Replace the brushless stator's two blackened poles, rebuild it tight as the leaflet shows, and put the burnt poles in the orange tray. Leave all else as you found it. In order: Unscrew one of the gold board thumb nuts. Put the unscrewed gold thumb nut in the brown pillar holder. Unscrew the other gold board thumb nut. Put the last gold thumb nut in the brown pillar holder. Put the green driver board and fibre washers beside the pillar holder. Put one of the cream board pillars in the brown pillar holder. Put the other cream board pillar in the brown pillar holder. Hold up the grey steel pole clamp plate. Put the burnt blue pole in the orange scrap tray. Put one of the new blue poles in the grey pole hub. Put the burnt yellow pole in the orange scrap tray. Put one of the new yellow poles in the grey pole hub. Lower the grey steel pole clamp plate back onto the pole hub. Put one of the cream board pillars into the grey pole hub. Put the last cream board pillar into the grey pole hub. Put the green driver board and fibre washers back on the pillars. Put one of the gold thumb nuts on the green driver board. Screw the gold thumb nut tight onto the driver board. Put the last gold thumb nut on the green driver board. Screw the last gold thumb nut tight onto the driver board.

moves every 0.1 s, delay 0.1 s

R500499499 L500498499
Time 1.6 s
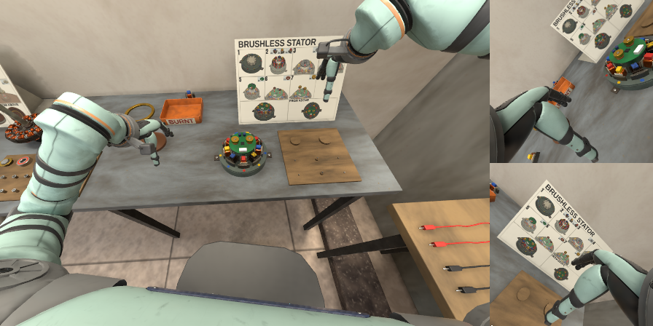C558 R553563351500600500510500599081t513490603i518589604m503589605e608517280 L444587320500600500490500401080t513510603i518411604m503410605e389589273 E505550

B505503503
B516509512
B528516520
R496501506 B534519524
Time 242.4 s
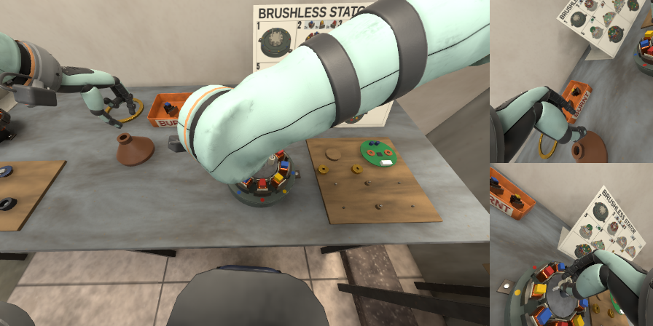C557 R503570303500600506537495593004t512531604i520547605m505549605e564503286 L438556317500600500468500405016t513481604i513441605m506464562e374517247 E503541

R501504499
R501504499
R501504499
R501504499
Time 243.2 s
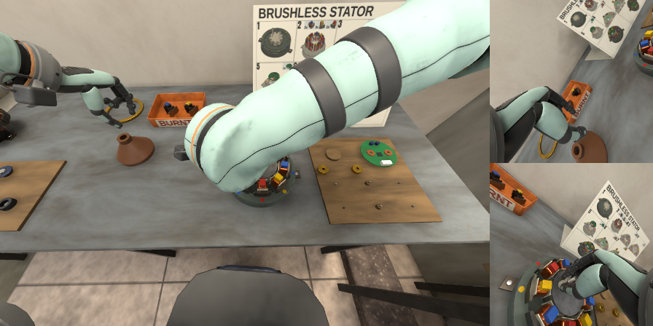C557 R503575303500600505537495593004t512531604i521547605m505549605e563505288 L438556317500600500468500405016t513481604i513441605m506464562e374517247 E503541

hold
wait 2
Rt501506499i499496499m500497499
R501499499500499500500t500499500i500499500m500499500
Ri500501500m500501500
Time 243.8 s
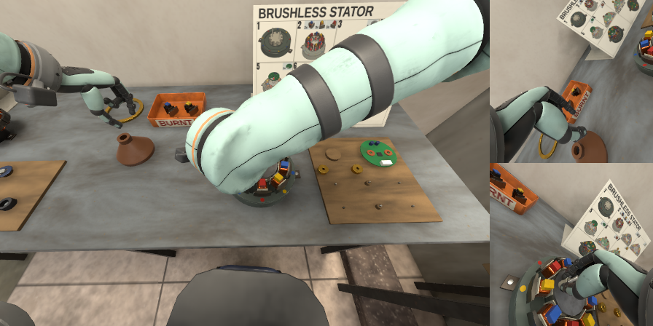C557 R503575303500600505537495593005t512531605i521547606m505549605e563506288 L438556317500600500468500405016t513481604i513441605m506464562e374517247 E503541

R501499498500500500500t500499500i500502500m500502500
R501498498t500498500i500503500m500503500
R501496499t500497500i500503500m500503500
R501490499t500491500i500510500m500509500
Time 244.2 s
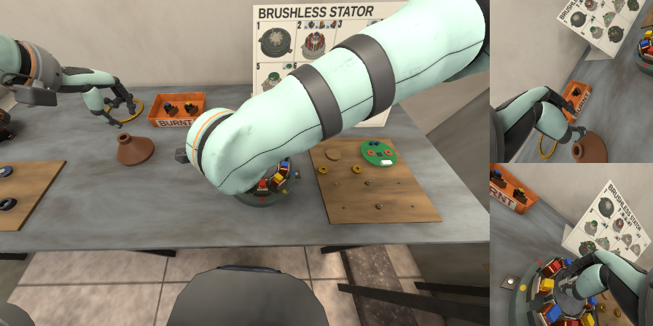C557 R503575302500600505536495593009t512529605i521550606m504552605e563505288 L438556317500600500468500405016t513481604i513441605m506464562e374517247 E503541

R501483499t501487500i499514500m500514500
R501476499t501483500i499518500m501518500e505492495
R503473499t500481500i499518500m501519500e508491494
R510479500t500480500i500518500m501518500
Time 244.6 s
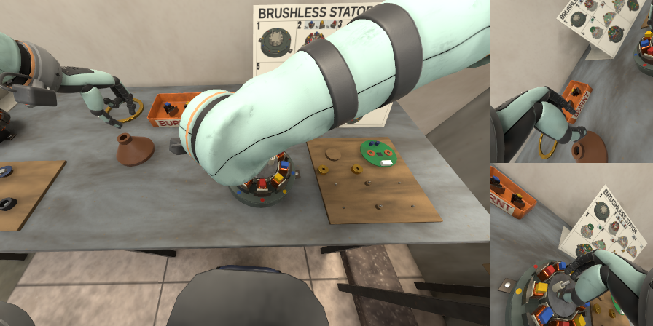C557 R503569303500600505536495593033t513518605i520562606m505564605e564502286 L438556317500600500468500405016t513481604i513441605m506464562e374517247 E503541

R520487502500499500500t500480499i500518499m500518500
R533494505500497500500t500483498i500515499m500514500
R544499506499496500500i500510498
R550502507499495500500i500505499e558523491
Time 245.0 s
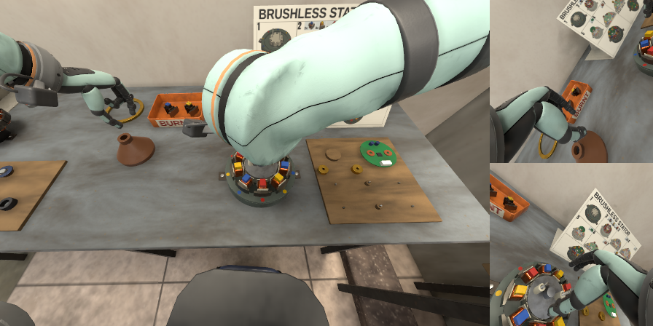C557 R514563304500600505533495594081t513493604i520586605m505587606e582502282 L438556317500600500467500405016t513481604i513441605m506464562e374517247 E503541

R551504507500494499500e559527486
R550506507499494499500e557529480
R549507507499494499500
R550508507499493499500
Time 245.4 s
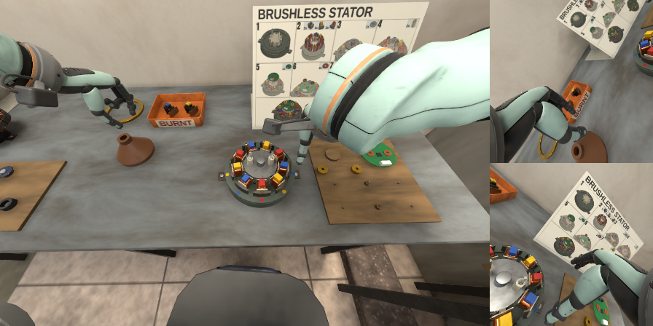C557 R533565307499600504526497597081t512490603i520589604m505589605e601512276 L438556317500600500467500405016t513481604i513441605m506464562e373517247 E503541

R550509506499493500500
R550510507499493500500
R549510507500493499500
R549510507500494499500
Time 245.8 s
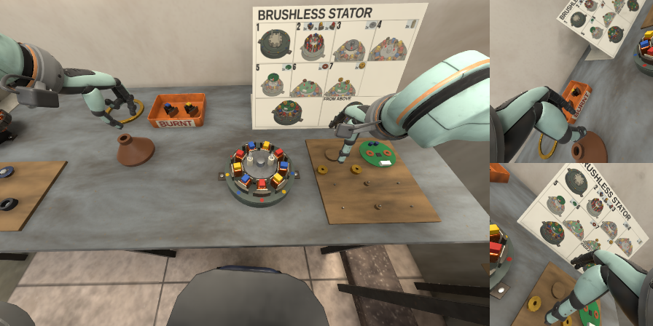C557 R555570311499600502515498599081t512490603i520589604m505589605e621522258 L438556317500600500467500405016t513481604i513441605m506464562e373517247 E503541

R548512507499494500500
R548513507499494500500
R547515506500494499500
R541516505500495499500
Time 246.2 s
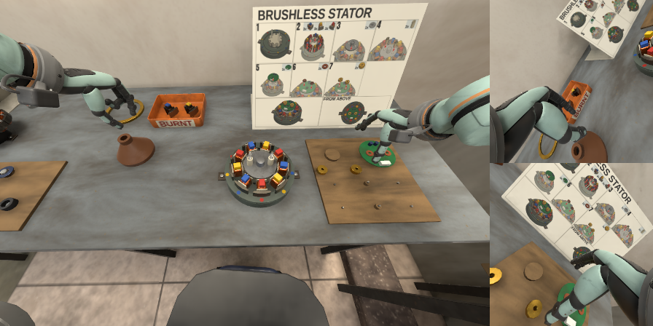C557 R577576314499600501506499600081t512490603i520589604m505589605e630524239 L438556317500600500467500405016t513481604i513441605m506464562e373517248 E503541

R534517505500497500500
R521515503500498500500
R508511500
R501505499
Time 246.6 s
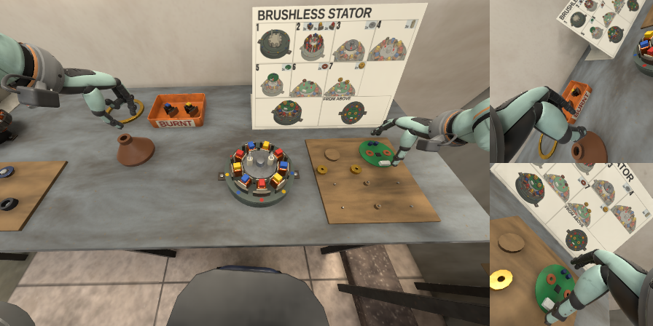C557 R592585316500600500500500600081t512490603i520589604m505589605e631524231 L438556318500600500468500405016t513481604i513441605m506464562e373517248 E503541

hold
hold
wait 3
R499498499
hold
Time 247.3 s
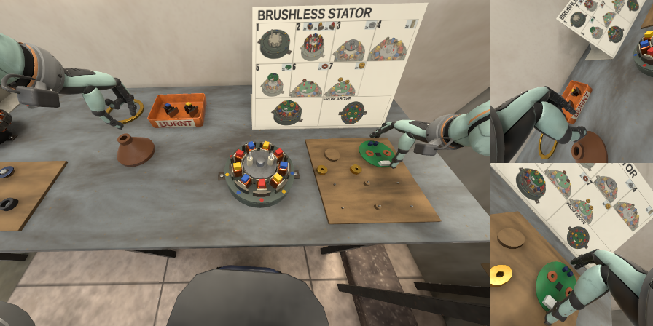C557 R592586316500600500500500600081t512490603i520589604m505589605e631524232 L438556318500600500468500405016t513481604i513441605m506464562e373517248 E503541

hold
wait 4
R500502499500499500500
R500506499500498500500
R500507499
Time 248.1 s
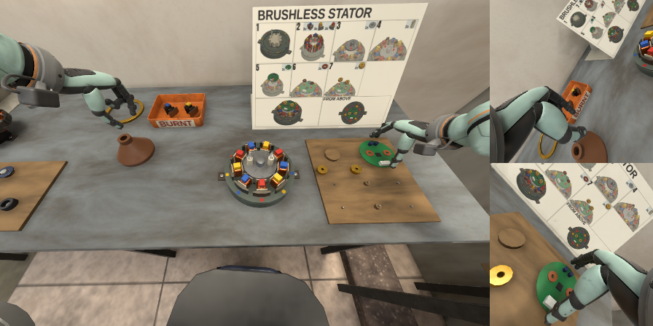C557 R592586316500600500499500600081t512490603i520589604m505589605e631524232 L438556318500600500468500405016t513481604i513441605m506464562e373517248 E503541

R500505499
hold
R500499499
hold
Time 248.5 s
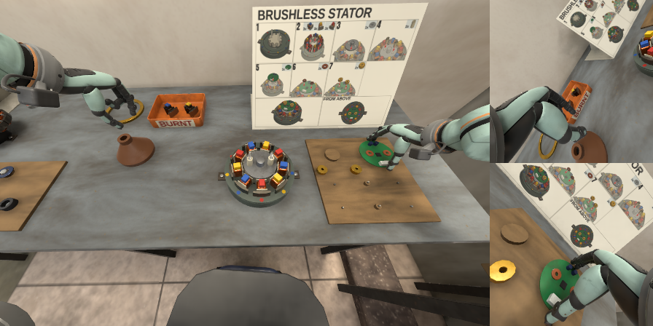C557 R592589316500600500498500600081t512490603i520589604m505589605e631525232 L438556317500600500468500405016t513481604i513441605m506464562e373517248 E503541

hold
Rt500510501i500495501m500495500
hold
Ri500495501
Rt500506500i500495500m500495500
Rt500503500i500499500m500499500
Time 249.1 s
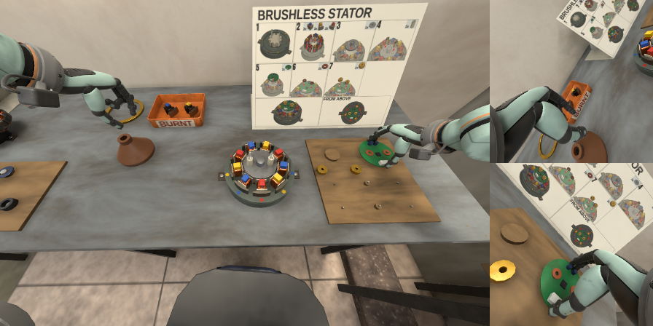C557 R592589316500600500498500600074t513498604i520584605m505585605e631525232 L438556317500600500468500405016t513481604i513441605m506464562e373517248 E503541

Rt500507501i500497501m500497500
Rt500512501i500494501m500495500
Rt500515501i499491502m500493500
hold
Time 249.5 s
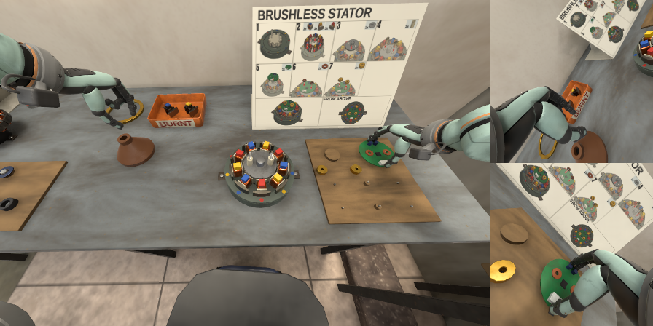C557 R592589316500600500498500600072t512499604i520584605m506584605e631525232 L438556317500600500468500405016t513481604i513441605m506464562e373517248 E503541

Rt501515501m500492501
hold
Ri500492501
hold
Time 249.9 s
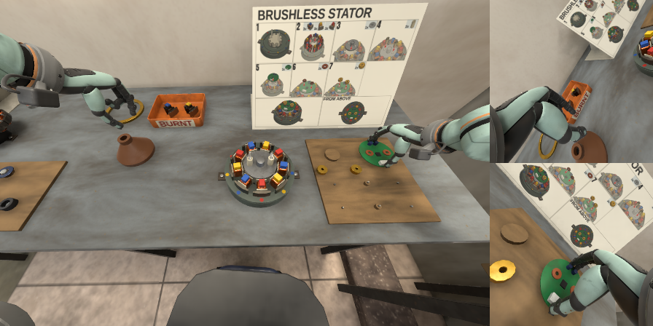C557 R592589316500600500498500600072t513499605i520584605m506584606e631525232 L438556317500600500468500405016t513481604i513441605m506464562e373517248 E503541

R500497499
R500495499
R500490499
R500486499
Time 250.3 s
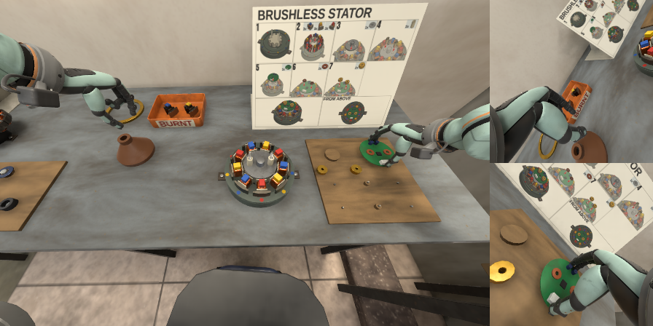C557 R592587316500600500498500600072t513499605i520583605m506584606e631524232 L438556317500600500468500405016t513481604i513441605m506464562e373517248 E503541

R497485499
R494486498
R488487497
R483487496
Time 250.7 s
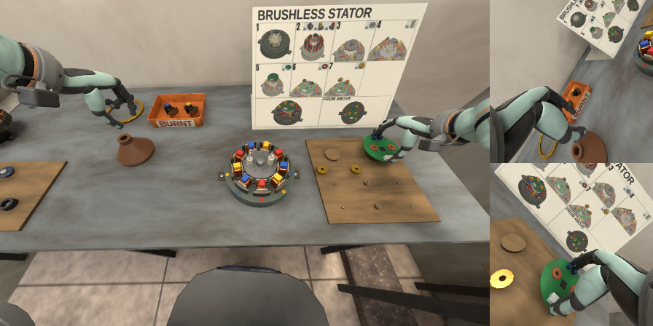C557 R590582316500600500498500600072t513499605i520583605m506584606e631523231 L438556318500600500468500405016t513481604i513441605m506464562e373517248 E503541

R478487495
R475487495
R473488494
R473489494
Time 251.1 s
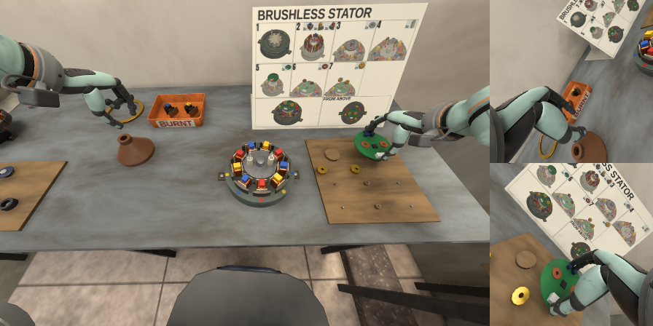C557 R578576314500600500498500600072t513499605i520583605m506584606e630524236 L438556318500600500468500405016t513481604i513441605m506464562e373517248 E503541

R473490494e495500519
R473490494e494499520
R473490494e493498521
R473491494500501501500
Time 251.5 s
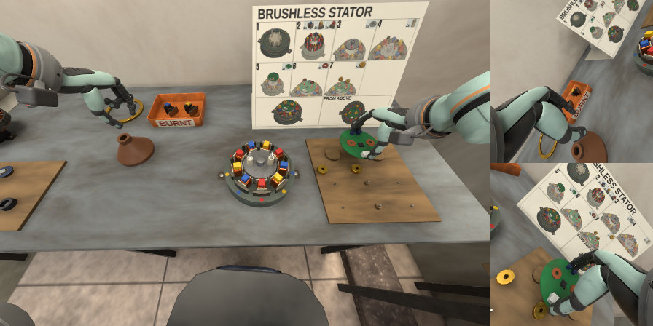C557 R568573312500600500498500600072t513499605i520583605m506584606e629523242 L438556317500600500468500405016t513481604i513441605m506464562e373517247 E503541

R473491494
R472491494
R472492494
R473492494
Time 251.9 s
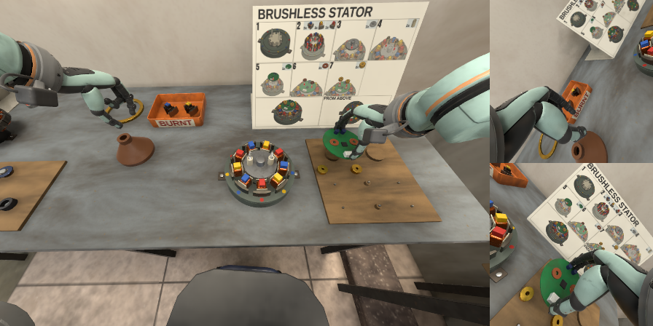C557 R556569310499600500499500600072t513499605i520583605m506584606e625522252 L438556317500600500468500405016t513481604i513441605m506464562e373517247 E503541

R473492494
R472492494
R472493494
R473493494m499493500
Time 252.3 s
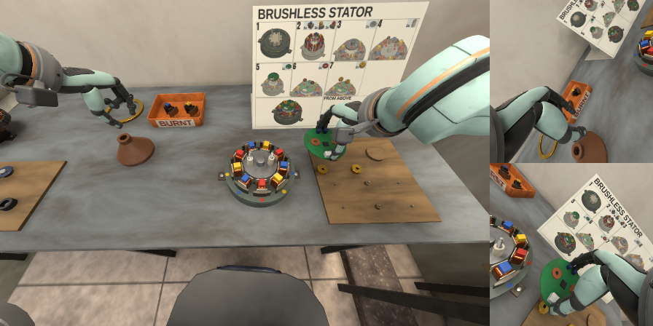C557 R543566308499600500499500600072t513499605i520583605m506584606e618520263 L438556317500600500468500405016t513481604i513441605m506464562e373517247 E503541

R473493494
R472494494500500501500
R472494494
R472494494
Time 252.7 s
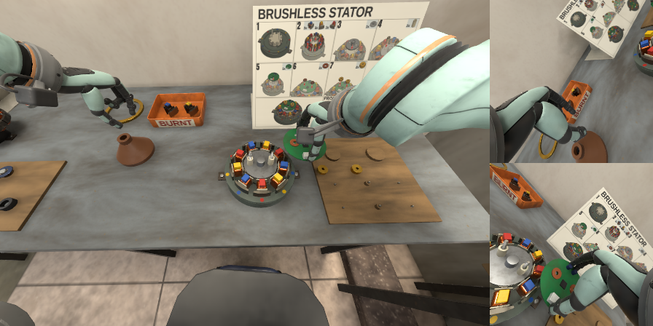C557 R529564306499600500499500600072t513499605i520583605m505583606e605515275 L438556317500600500468500405016t513481604i513441605m506464562e373517247 E503541

R473495493
R473496493500501501500
R474497494
R475497494
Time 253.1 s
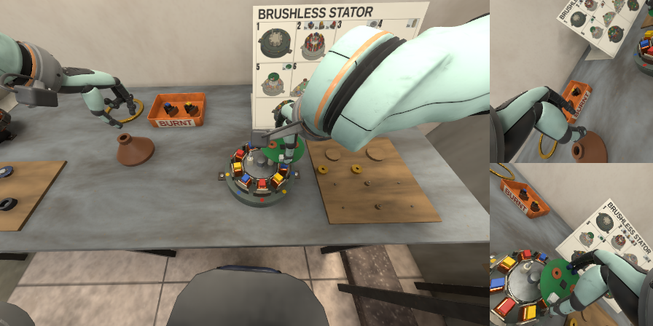C557 R518563304499600500500500600072t513499605i520583605m505583606e595511280 L438556317500600500468500405016t513481604i513441605m506464562e373517247 E503541

R478500494
R483502496
R490503497
R497504498
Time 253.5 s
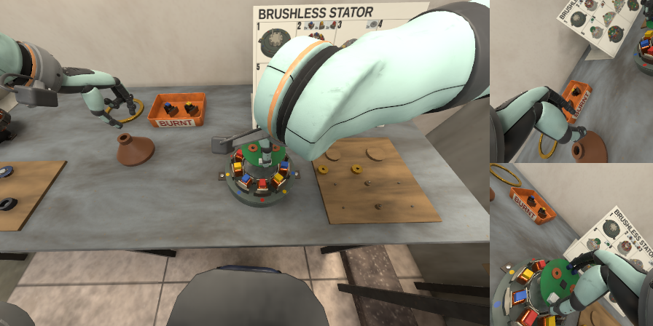C557 R510564302499600500500500600072t513499605i520583605m505583606e585508284 L438556317500600500468500405016t513481604i513441605m506464562e374517247 E503541

hold
R501500499
hold
hold
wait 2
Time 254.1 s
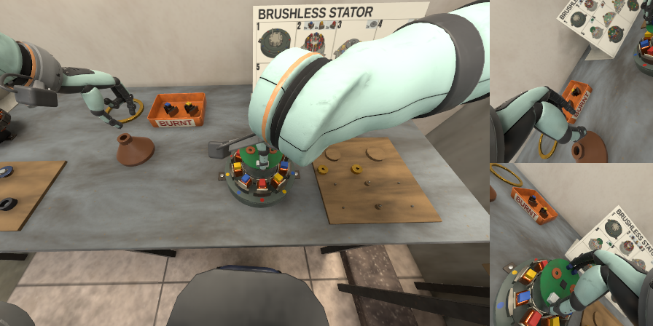C557 R509565302498600500500500600072t513499605i520583605m505583606e583509285 L438556317500600500468500405016t513481604i513441605m506464562e374517247 E503541

hold
R502498498
hold
R502499499
hold
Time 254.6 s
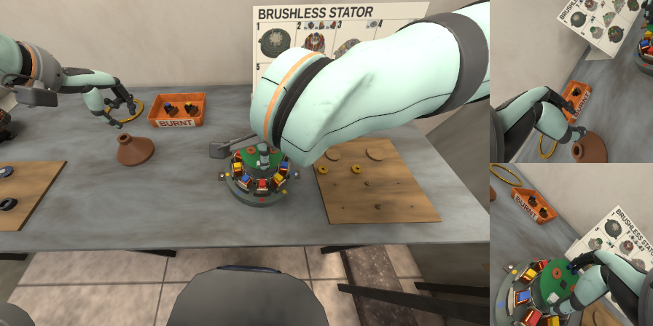C557 R509565302498600500500500600072t513499605i520583605m505583606e584509285 L438556317500600500468500405016t513481604i513441605m506464562e374517247 E503541

hold
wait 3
R500498499500500499500
R500499499500500497500
R500499499500500497500
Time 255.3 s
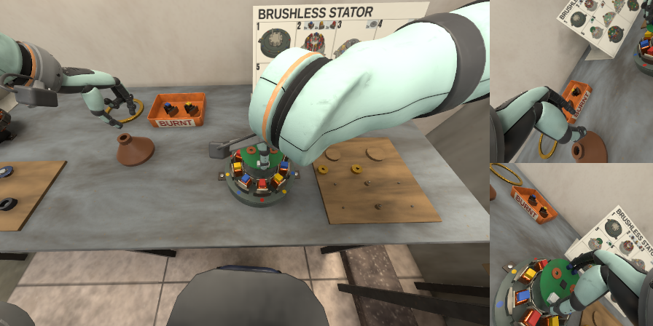C557 R509565302500600500500500600072t513499605i520583605m505583606e583508285 L438556317500600500468500405016t513481604i513441605m506464562e373517247 E503541

R500500499
R501502498
R501503498
R501504499
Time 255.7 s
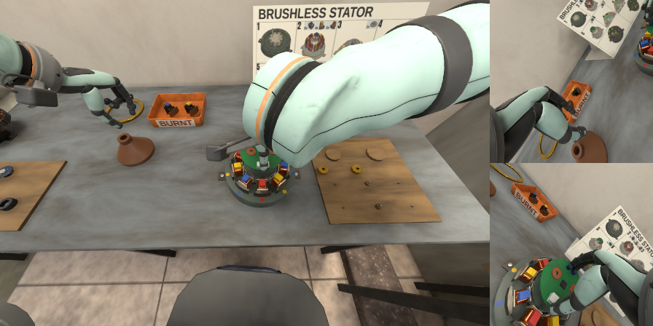C557 R509566302502600500500500600072t513499605i520583605m505583606e582508285 L438556317500600500468500405016t513481604i513441605m506464562e374517247 E503541

R501504499
R501504499
R501504499
R501502499
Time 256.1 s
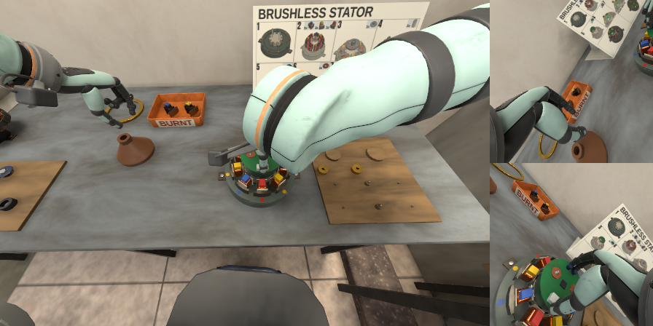C557 R509569302502600500500500600072t513499605i520583605m505583606e582509286 L438556317500600500468500405016t513481604i513441605m506464562e374517247 E503541

R501500499
hold
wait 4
R501500499
R501502499
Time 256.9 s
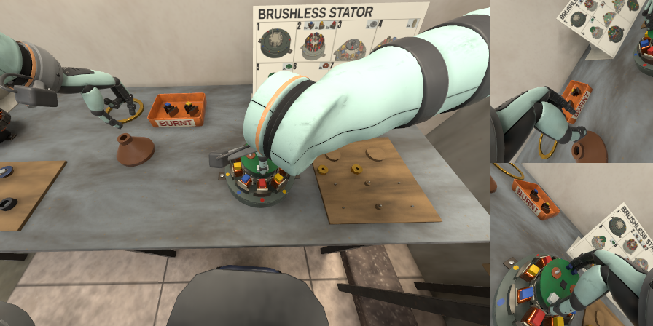C557 R509569302502600500500500600072t513499605i520583605m505583606e581510286 L438556317500600500468500405016t513481604i513441605m506464562e374517247 E503541

R501503498
R501504498
R501503499
hold
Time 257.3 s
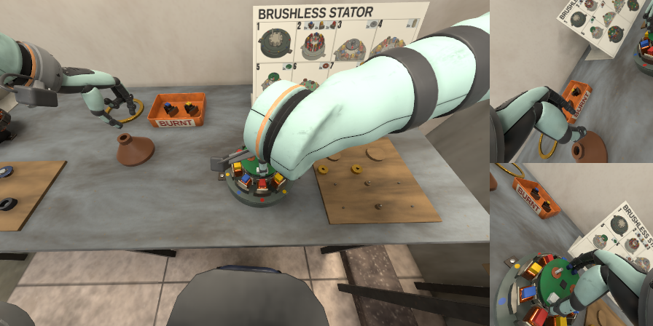C557 R509572302502600500500500600072t513499605i520583605m505583605e581511287 L438556317500600500468500405016t513481604i513441605m506464562e374517247 E503541

hold
Rt500508501i500496501m500497500
Rt500499500i500500501m500499500
Ri500501500m500501500
Rt500499500i500502500m500502500
Rt500499500m500503500
